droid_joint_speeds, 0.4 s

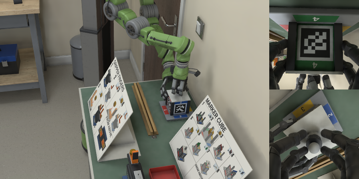R joints 29 -3 67 38 134 127 -162, 486 -428 929, 0 0 -100, -5 -100 0, 24, tips 19 -20 146, 18 20 147, -18 20 147, -18 -20 146. L joints -55 28 2 49 19 -23 -100, 466 -396 869, 43 -75 -50, 87 49 0, 91, tips 18 55 147, 18 -52 147, -18 -48 147, -18 50 147. Torso joints 778. Base. Camera 697 -1882 2025, -23 76 -60, 95 30 2

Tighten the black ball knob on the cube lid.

[0.00, -0.01, 0.00, 0.00, 0.00, 0.00, -0.03, 0.86, 0.000, 0.006, 0.000, 0.000, -0.010, 0.000, 0.000, -0.009, 0.000, 0.000, 0.006, 0.000, 0.00, 0.00, 0.00, 0.00, 0.00, 0.00, 0.00, 0.40, 0.000, -0.005, -0.002, 0.000, 0.005, 0.000, 0.000, 0.007, -0.002, 0.000, -0.007, -0.002, 0.000, 0.000, 0.000, 0.000]
